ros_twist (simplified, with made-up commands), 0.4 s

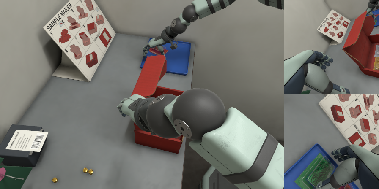R 626 -362 808, 0 0 -100, 100 -3 0, 81, tips 13 -10 103, 18 89 104, 3 90 106, -11 90 103. L 571 209 1052, -4 -19 -98, -79 60 -9, 70, tips 12 2 105, 18 -80 105, 3 -81 105, -11 -81 102. Base. Camera 507 538 1504, 13 -67 -73, -98 -21 2

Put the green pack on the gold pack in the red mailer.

right_twist: {linear: {x: -0.005, y: -0.001, z: -0.039}, angular: {x: 0.00, y: 0.00, z: 0.00}}
right_gripper: {position: 0.081}
right_thumb: {thumb_x: 0.000, thumb_y: 0.003, thumb_z: -0.001}
right_index: {index_x: 0.000, index_y: -0.002, index_z: 0.000}
right_middle: {middle_x: 0.002, middle_y: -0.004, middle_z: -0.001}
right_ring: {ring_x: 0.000, ring_y: -0.002, ring_z: 0.000}
left_twist: {linear: {x: 0.000, y: 0.000, z: 0.000}, angular: {x: 0.00, y: 0.00, z: 0.00}}
left_gripper: {position: 0.070}
left_thumb: {thumb_x: 0.000, thumb_y: 0.000, thumb_z: 0.000}
left_index: {index_x: 0.000, index_y: 0.000, index_z: 0.000}
left_middle: {middle_x: 0.000, middle_y: 0.000, middle_z: 0.000}
left_ring: {ring_x: 0.000, ring_y: 0.000, ring_z: 0.000}
cmd_vel: {linear: {x: 0.000, y: 0.000}, angular: {z: 0.000}}
